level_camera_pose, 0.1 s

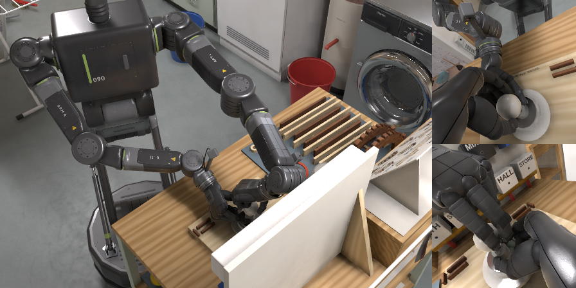R 63 1189 846, 88 45 -15, -17 0 -99, 12, tips 15 29 124, 15 66 125, 7 45 63, -10 43 56, -22 42 50. L 70 1143 842, 0 100 0, 86 0 -51, 42, tips 16 -18 125, 24 -75 126, 7 -75 125, -10 -43 56, -22 -42 51. Base. Camera 2107, -2 72 69, 100 2 0
R516797462588545485483500401012t500500500i500500500m500500500r500500500l500500500 L518786461500600500586500449042t500500500i500500500m500500500r500500500l500500500 B500500500

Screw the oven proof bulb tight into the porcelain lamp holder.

R516798462588546485483500401000t498519494i503478493 L517786461500600500594500467049t500505500i500495500m500495500r500500501l501501500
